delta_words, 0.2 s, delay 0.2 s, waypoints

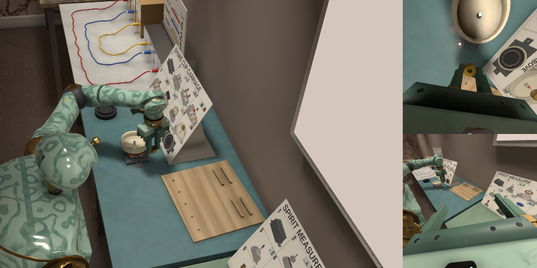R -55 1021 658, 40 22 89, 91 -24 -34, 110. L -73 1250 1368, 1 100 0, 74 0 67, 27. Base. Camera 1347, 5 65 76, 100 -8 0

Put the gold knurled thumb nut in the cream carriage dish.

R right 0 L left 55 down 5 away 60 ccw 15 tipleft 1 close 27 B500500500
